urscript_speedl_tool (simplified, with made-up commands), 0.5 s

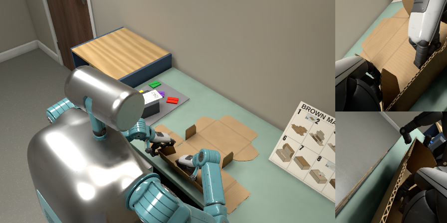R 76 1147 854, 1 100 0, -65 1 76, 27, tips 16 17 106, 16 76 107, 6 44 74. L -25 1098 938, 0 100 0, -85 0 -53, 28, tips 16 -17 106, 16 -77 108, 6 -44 75. Base. Camera 1146, 0 67 74, 100 0 0

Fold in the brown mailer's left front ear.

right: speedl(in_tool([0.000, 0.000, 0.000, 0.00, 0.00, 0.00]), a=5)
right: rq_move(174)
right: set_thumb([0.000, 0.000, 0.000])
right: set_index([0.000, 0.002, 0.000])
right: set_middle([0.000, 0.000, 0.000])
left: speedl(in_tool([0.026, -0.001, 0.002, 0.01, 0.00, -0.06]), a=5)
left: rq_move(201)
left: set_thumb([0.001, -0.007, 0.000])
left: set_index([0.003, 0.015, 0.000])
left: set_middle([0.000, 0.000, 0.000])
set_base([0.000, 0.000, 0.000])
